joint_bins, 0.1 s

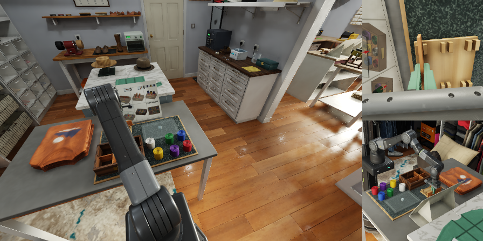R joints -15 69 40 0 70 -74, 762 122 61, 0 0 -100, -100 0 0, 5. Torso joints 472. Base. Camera -87 -27 728, 72 -25 -65, -33 -94 0

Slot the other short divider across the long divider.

128 127 127 128 130 128 0 128 128 128 128
